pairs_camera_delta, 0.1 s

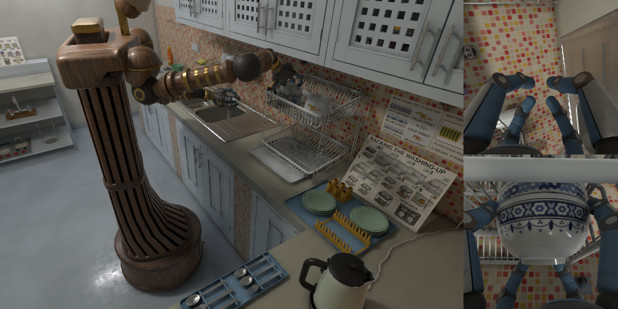R 353 -386 1622, 60 39 70, 3 -88 47, 121, tips 0 -99 178, 105 2 180, -1 42 178, -39 2 178. L 32 -383 1988, 90 8 42, -2 99 -16, 36, tips 0 28 179, 27 0 178, 0 -27 178, -28 0 179. Base. Camera 980, 0 -84 -54

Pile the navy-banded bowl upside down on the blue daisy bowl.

R: position x=-3 y=+0 z=-4 rotation rx=+2.0 ry=+1.6 rz=-2.4 grip=-15 thumb thumb_x=+0 thumb_y=+27 thumb_z=+2 index index_x=-33 index_y=-3 index_z=+5 middle middle_x=+1 middle_y=-28 middle_z=-12 ring ring_x=+22 ring_y=-2 ring_z=-10 | L: position x=+0 y=+0 z=+0 grip=-1 thumb thumb_x=+0 thumb_y=-1 thumb_z=-1 index index_x=+0 index_y=+0 index_z=+0 middle middle_x=+0 middle_y=+0 middle_z=+0 ring ring_x=+0 ring_y=+0 ring_z=+0 | base forward=+0 left=+0 turn_left=+0.0
